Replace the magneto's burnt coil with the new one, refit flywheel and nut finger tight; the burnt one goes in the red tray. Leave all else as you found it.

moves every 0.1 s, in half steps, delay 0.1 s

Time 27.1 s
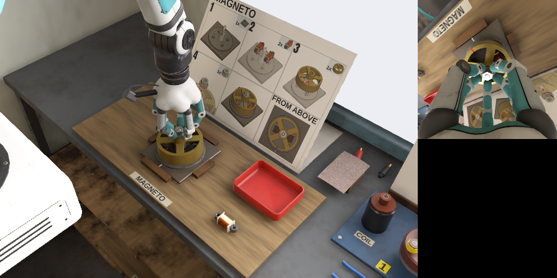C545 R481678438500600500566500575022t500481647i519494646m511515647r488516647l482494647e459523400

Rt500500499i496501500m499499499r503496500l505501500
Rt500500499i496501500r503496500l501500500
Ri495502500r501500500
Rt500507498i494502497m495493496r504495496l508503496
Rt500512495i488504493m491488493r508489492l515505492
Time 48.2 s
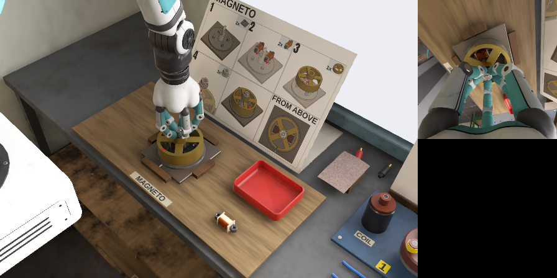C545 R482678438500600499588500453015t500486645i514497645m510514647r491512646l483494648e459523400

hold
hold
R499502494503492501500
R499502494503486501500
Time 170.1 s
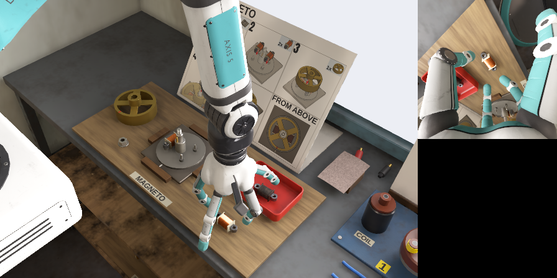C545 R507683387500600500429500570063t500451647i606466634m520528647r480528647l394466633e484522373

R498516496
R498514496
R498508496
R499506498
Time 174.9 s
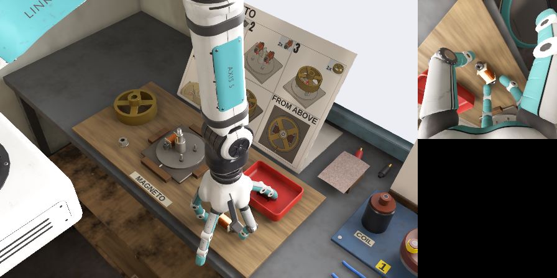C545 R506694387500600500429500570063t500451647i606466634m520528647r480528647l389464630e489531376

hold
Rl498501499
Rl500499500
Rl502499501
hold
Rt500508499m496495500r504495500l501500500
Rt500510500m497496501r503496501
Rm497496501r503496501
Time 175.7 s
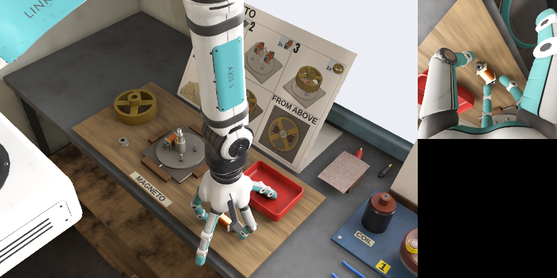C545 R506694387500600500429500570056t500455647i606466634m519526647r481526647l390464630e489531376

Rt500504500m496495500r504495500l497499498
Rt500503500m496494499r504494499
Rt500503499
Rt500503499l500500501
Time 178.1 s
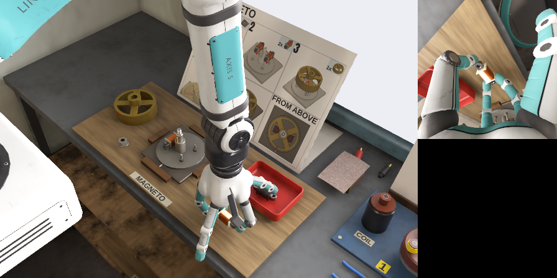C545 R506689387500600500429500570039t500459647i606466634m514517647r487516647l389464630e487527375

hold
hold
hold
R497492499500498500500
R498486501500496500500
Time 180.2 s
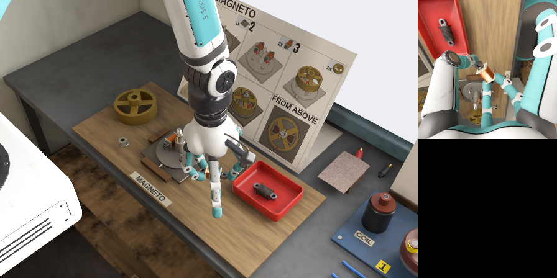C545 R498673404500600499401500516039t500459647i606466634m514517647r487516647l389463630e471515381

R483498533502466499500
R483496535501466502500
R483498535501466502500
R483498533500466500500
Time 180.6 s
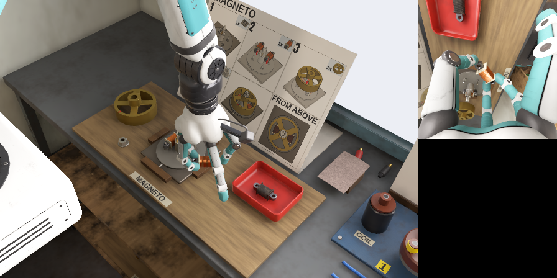C545 R494673412500600499401500489039t500459647i606466634m514517647r487516647l389463630e468515386

R484498532502468499500
R483498533502468499500
R483498533500466500500
R483498533500466500500
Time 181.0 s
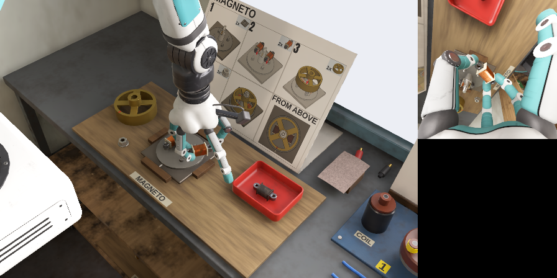C545 R491673420500600500406500465039t500459647i606466634m514517647r487516647l389463630e465516390

R483498533501466502500
R483498533501466502500
R484500532502468499500
R486506527502470499500
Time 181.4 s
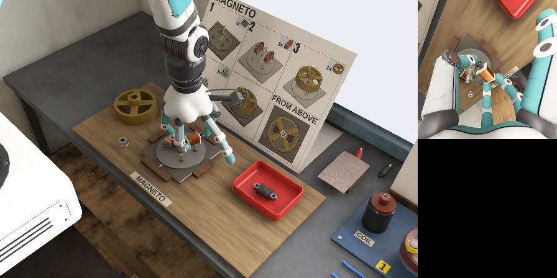C545 R487673428500600499419500442039t500459647i606466634m514517647r487516647l389463630e462518393

R488516521500476500500
R492522515500484500500
R495526507
R498524501503496501500
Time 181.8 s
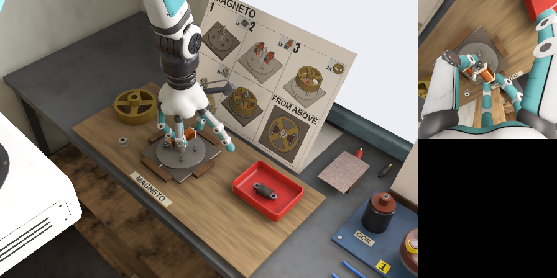C545 R485677432500600499429500430039t500459647i606466634m514517647r487516647l389463630e461522397

R499522498
R500518496500500500500
R500514496
R499510498
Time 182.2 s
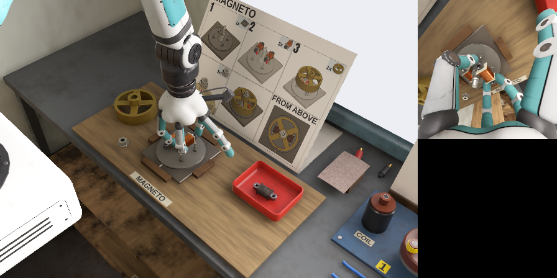C545 R485682432500600500430500429039t500459647i606466634m514517647r487516647l389463630e463526399

R499508498
R501506497
R501504497
R501504497
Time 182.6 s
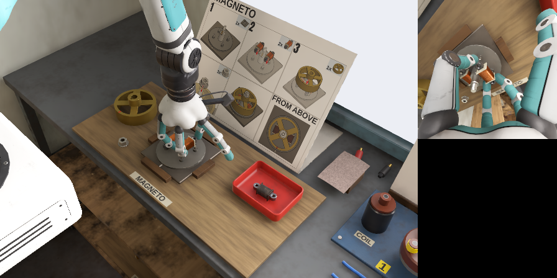C545 R485684432500600500430500429039t500459647i606466634m514517647r487516647l389463630e463527400

hold
hold
hold
hold
hold
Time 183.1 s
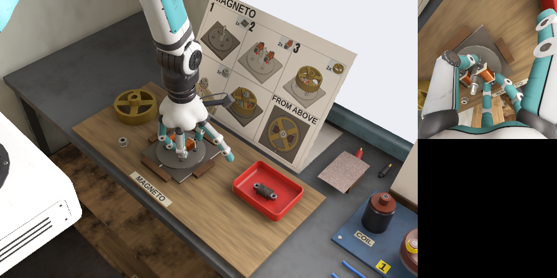C545 R485685432500600500430500429039t500459647i606466634m514517647r487516647l389464630e463528400

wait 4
R501500497
R499502498
R499502498
R499502498
R501502497
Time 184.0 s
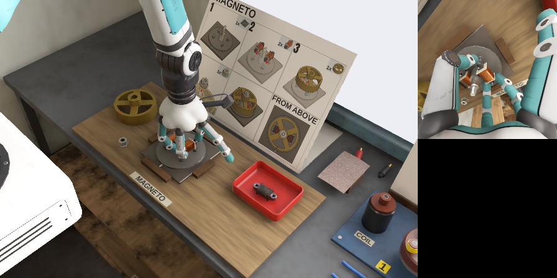C545 R485686432500600500430500429039t500459647i606466634m514517647r487516647l389463630e464529401

R501502497
R500502496
R500502496
R501502497
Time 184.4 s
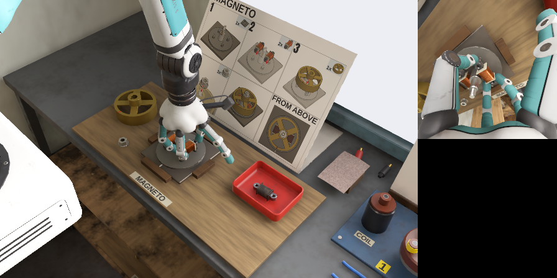C545 R485687432500600500430500429039t500459647i606466634m514517647r487516647l389463630e464529401

R499502498
R499502498
R499502498
R499504498
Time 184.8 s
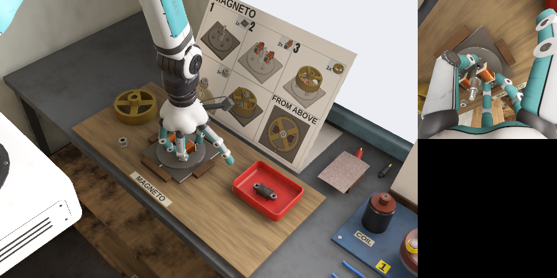C545 R485688432500600500430500429039t500459647i606466634m514516646r487516647l389463630e464530401

R498504496
R498502496
hold
R501500497
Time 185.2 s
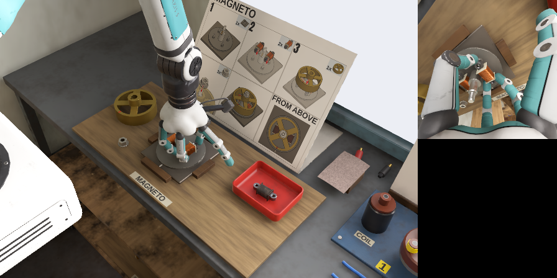C545 R485689432500600500430500429039t500459647i606466634m514516646r488516647l389463630e464531402

hold
hold
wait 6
R499500498
hold
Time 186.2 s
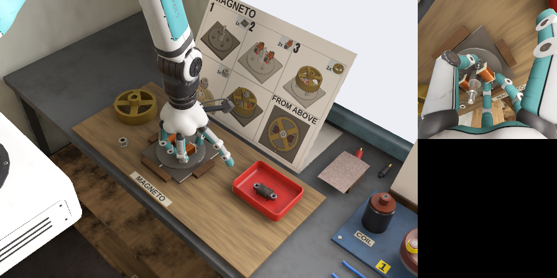C545 R485689432500600500430500429039t500459647i606466634m514516646r487516647l389464630e465531402

R500502496
R500502496
R498502496
R498504496
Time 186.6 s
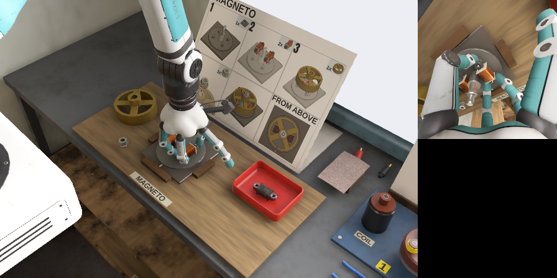C545 R485690432500600500430500429039t500459647i606466634m514516646r487516647l389463630e465532402

hold
R501502497
R501504497
R501504497
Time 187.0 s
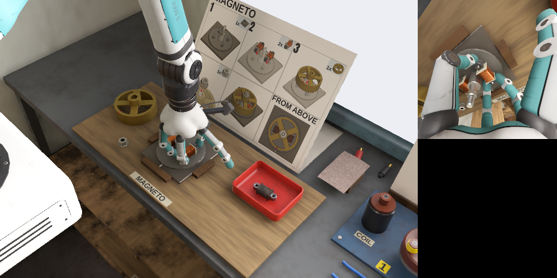C545 R485691432500600500430500429039t500459647i606466634m514516646r488516647l389463630e465533402

R499506498t500503500m499503501r499503500
R499506498t500505499m498505501r498506500
Rt500508498m497507501r499506500
R498504496t500509498m496506501r500506500
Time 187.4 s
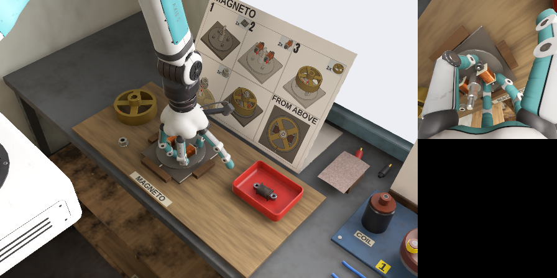C545 R485691433500600500430500429042t500460647i606466634m514518647r486520646l389463630e465533403

Rt500509498m495506501r501503501
Rt500508497m494504501r501499501
R497504493500500500500
Rt500498500m499497500r501494500
Rm499496499r501492500
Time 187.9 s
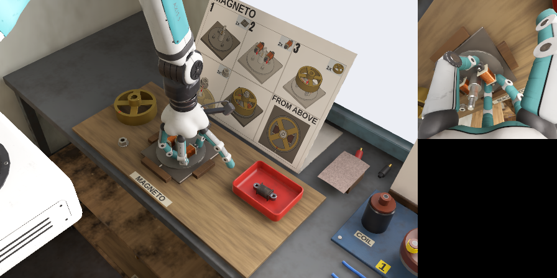C545 R485691433500600500430500429042t500462646i606466634m513519647r486521647l389463630e465533403

Rt500499500m498496499r500492500
Rt500503500m497498499r501493499
Rt500507499m496501499r500495499
Rt500510498m495503498r500499498
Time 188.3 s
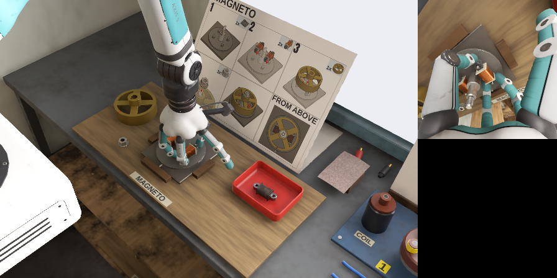C545 R485691432500600500430500429039t500458647i606466634m514516647r487515647l389463630e465533403

R499506498
R499508498
hold
Rt500501500m499499501r501502501
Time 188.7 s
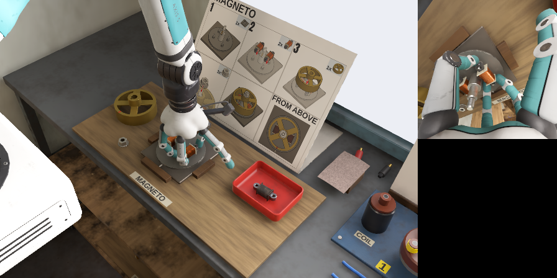C545 R485691433501600500430501429040t500461647i606466634m514519646r486517646l389463630e465533403

Rm498497501
Rm496496501r502502502
Rt500502499r503503502
Rt500504499m497498500
Rt500506498r503505501
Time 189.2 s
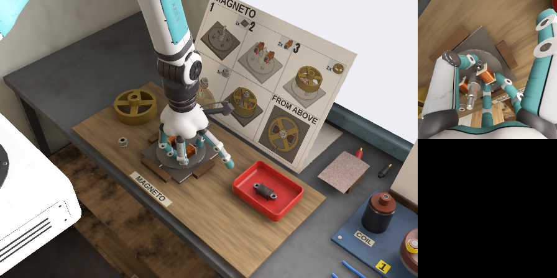C545 R485691432500600499430500429040t500459647i606466634m514517647r487517647l389464630e465533403

hold
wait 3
R498506496
R498504496
R498502496
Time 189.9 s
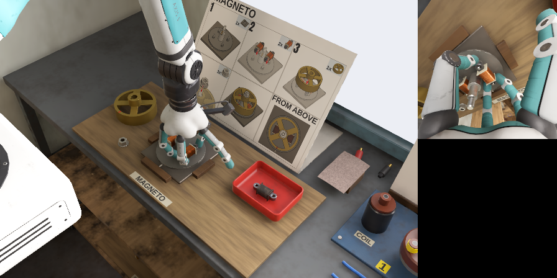C545 R485691432500600499430499429040t500460647i606466634m514517647r487518647l389463630e465533403

hold
R498500496
R498498496
Rt500502500r499499499
Rt500503500m497498499r498498498
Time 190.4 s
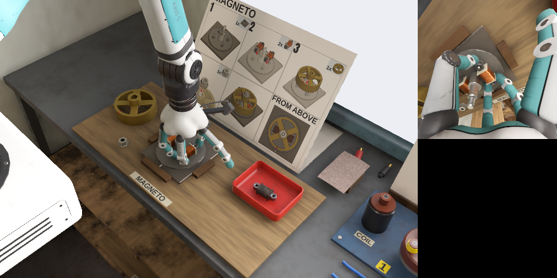C545 R485691432500600499430500429042t500460647i606466634m514517648r487520648l389464630e465533403

Rt500505500r497497498
Rt500507499r499497499
Rt500508498r501500500
R498498496t500509497
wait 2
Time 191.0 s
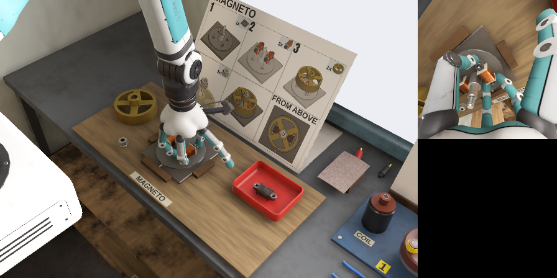C545 R485691432501600500430500429040t500461647i606466634m514518648r486518646l389463630e465533403

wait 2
Rt500490500m503504500r497504500
Rt500486500
Rt500486500m503505500r497504500
Rt500487499m503505499r497504499
Rt500495500m503505500r497505500
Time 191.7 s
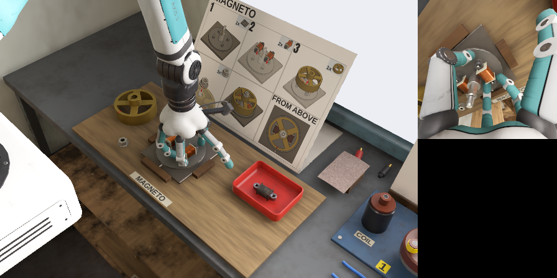C545 R484691432500600500430500429056t500447647i606466634m517522648r483522646l389464630e465533403

Rt500501500m503505500r496506501
R501500497t500504500m503506500r496506501
Rr498504501
Rm502504499
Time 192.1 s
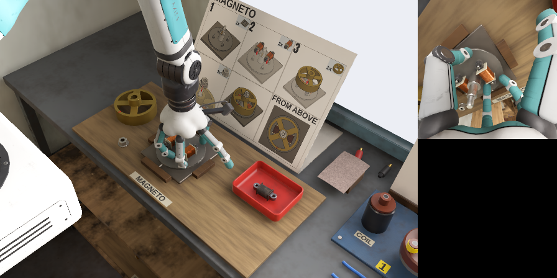C545 R485691432500600500430500429066t500445647i606466634m520527647r479528646l389463630e465533403

Rt500501500m502504499r500501500
Rm501502500
Rm500499500
Rm499499500
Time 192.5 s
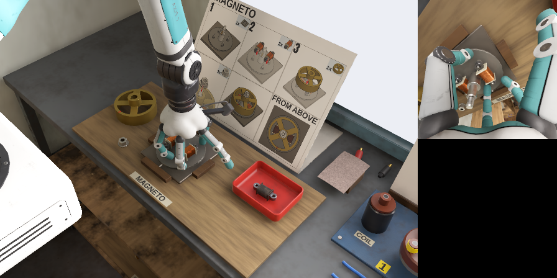C545 R485691432500600500430500429069t500447647i606466634m522530647r479529647l389463630e465533403

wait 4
R501494497
R501488497
R499484498
R499482498
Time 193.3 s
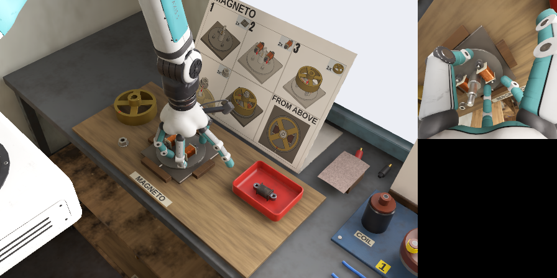C545 R485689432500600500430500429069t500447647i606466634m522530647r479529647l389464630e464531402

R501478497
R501472497
R500468496
R498466496
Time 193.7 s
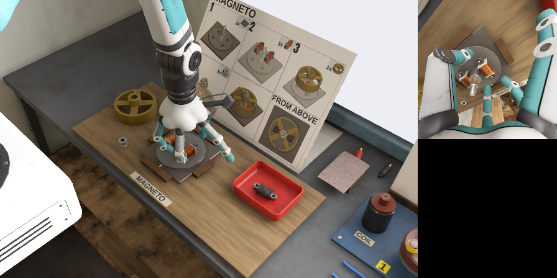C545 R485684432501600500430500429069t500447647i606466634m522530647r479529647l389463630e463527400

R501464497
R502460499
R501462497
R501466497
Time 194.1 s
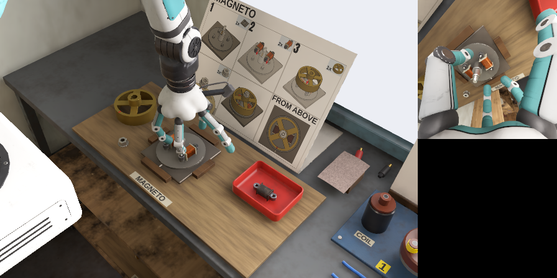C545 R485676432501600500430500429069t500447647i606466634m522530647r479529647l389464630e461521396

R501468497
R498470496
R499482498
R499494498
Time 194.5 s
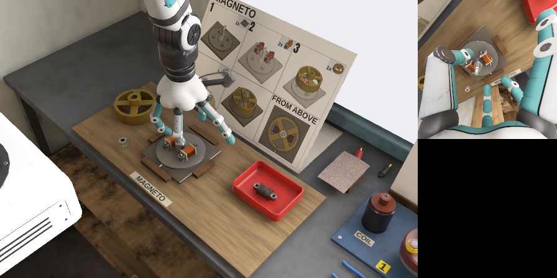C545 R485670432501600500430500429069t500447647i606466634m522530647r479529647l389463630e459517394

hold
hold
R494496505500506500500t500492500i455514514m515520500r485521500l553517517
R486496516500510500500t500488500i459513514m517522500r483523500l549516517
R480496523500514500500t500487499i469510507m516521499r484522499l534512509
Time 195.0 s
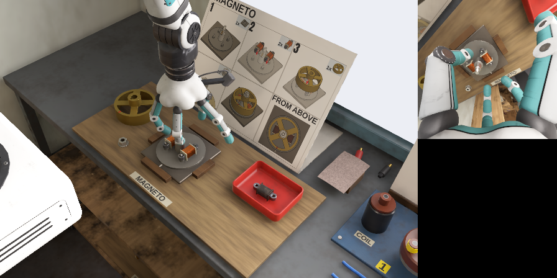C545 R484670433500600500428500431087t500442647i584473644m529540647r471539648l415472644e458517395

R478496524500516500500t500488499i494502500m510514499r490514499l505502501
R477494527500518500500t500491500i502499500m507510500r493510500l496499500
R475494530500520500500m504506500r496506500
R472496534500522500500
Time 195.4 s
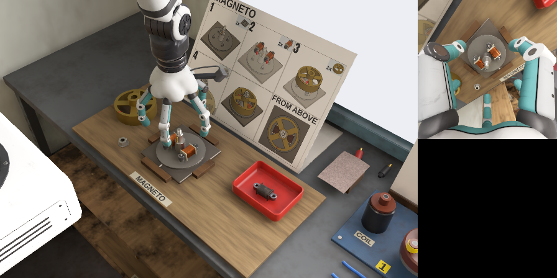C545 R479669440501600499420500441128t500427647i569477647m542558647r458558647l431478647e454517398

R469498537503524501500i501500500
R466500541503524501500
R465502542500526500500
R465502542500528500500
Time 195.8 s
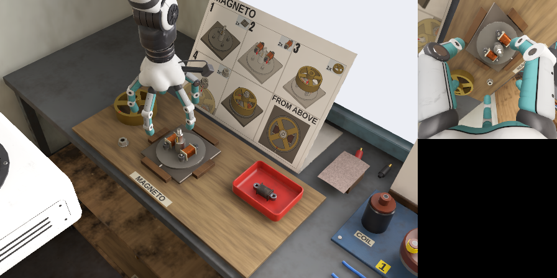C545 R472670449500600500410500456131t500426647i570477647m543560647r457560647l430477646e450520402

R465502542500526500500
R465500542500526500500
R465500542503526501500
R465500542503526501500
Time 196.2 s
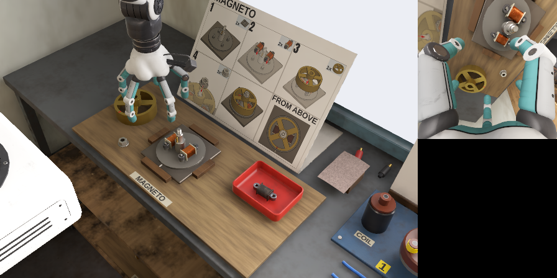C545 R464670459501600499403500476131t500426647i570477647m543560647r457560647l430477646e445523406

R465500542500526500500
R466500539500526500500
R468500535500524500500
R472500534501522502500
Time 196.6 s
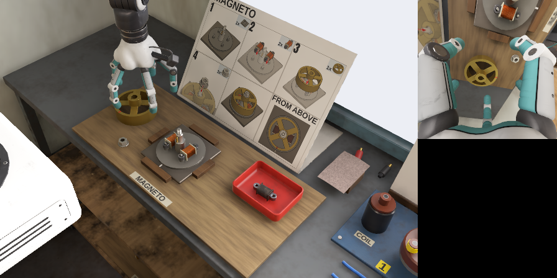C545 R457671468500600499400500495131t500426647i570477647m543560647r457560647l430477646e440526410

R473502531503520501500
R476508525500516500500
R481510520500514500500
R487514515502510499500
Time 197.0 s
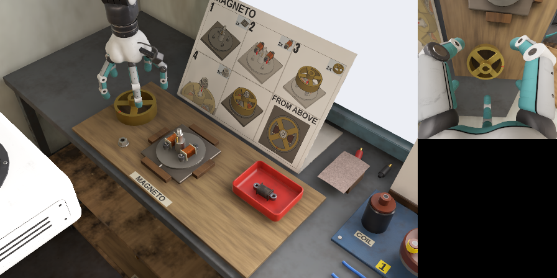C545 R451672475500600499400500509131t500426647i570477647m543560647r457560647l430477646e437530413

R493518508502506499500
R496518502
R499516498
R500512500501500502500
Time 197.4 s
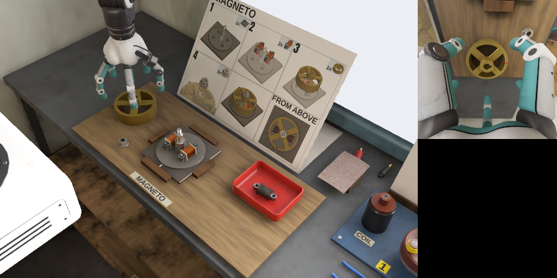C545 R449677477500600499401501514131t500426647i570477647m543560647r457560647l430477646e437534415

R499512498
R500512496
R500510496
R499504498
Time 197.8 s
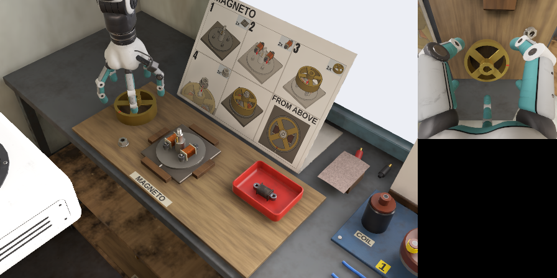C545 R449680477500600499401500513131t500426647i570477647m543560647r457560647l430477646e437536416

R499500498
hold
hold
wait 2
R502498495
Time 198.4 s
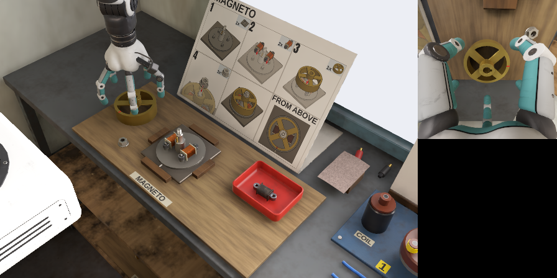C545 R449680477500600499401500514131t500426647i570477647m543560647r457560647l430477646e437536416

hold
R501496497
hold
hold
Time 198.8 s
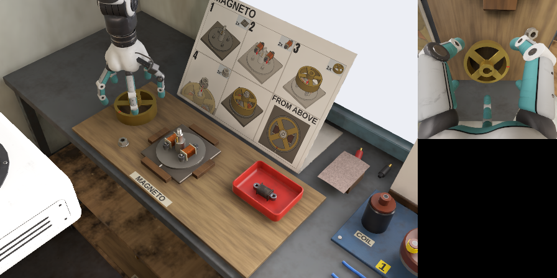C545 R450680477500600499401500514131t500426647i570477647m543560647r457560647l430477646e437536416

R499506498
R499514498
R501518497
R501520497
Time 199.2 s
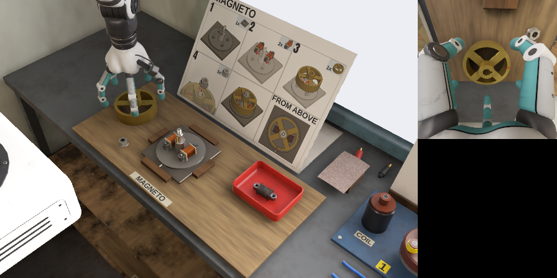C545 R450683477500600499401500514131t500426647i570477647m543560647r457560647l430477646e438539417

R501522497
R499520498
R499516498
R499514498
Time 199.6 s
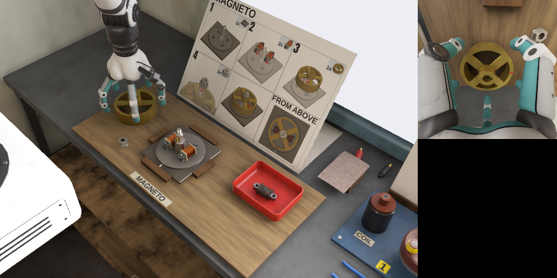C545 R450688477500600499401500514131t500426647i570477647m543560647r457560647l430477646e438542418

R501512497
R501508497
R501504497
R501504497
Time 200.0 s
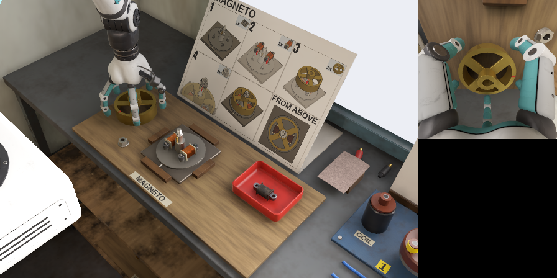C545 R450690477500600499401500514131t500426647i570477647m543560647r457560647l430477646e438544419

R501504497
R499504498
R499502498
hold
